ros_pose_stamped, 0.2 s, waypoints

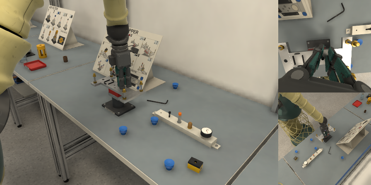R 682 -144 128, 5 -5 -100, -61 -79 1, 16. Camera -61 -647 576, 76 44 -48, 50 -87 -1
pose: {position: {x: 0.6815, y: -0.1437, z: 0.1277}, orientation: {x: 0.946, y: -0.322, z: 0.031, w: 0.013}}
gripper: {position: 0.0160}

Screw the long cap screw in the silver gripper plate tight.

pose: {position: {x: 0.6848, y: -0.1351, z: 0.1285}, orientation: {x: 0.996, y: -0.084, z: 0.036, w: 0.002}}
